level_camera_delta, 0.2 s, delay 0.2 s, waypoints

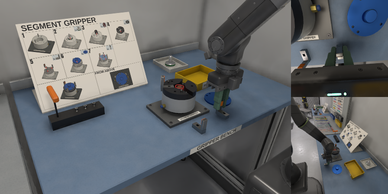R 250 417 659, 0 100 0, 85 0 53, 17. Base. Camera 459, 1 51 86, 100 -1 0

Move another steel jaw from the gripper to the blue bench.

R500509499500500500483 B500500500
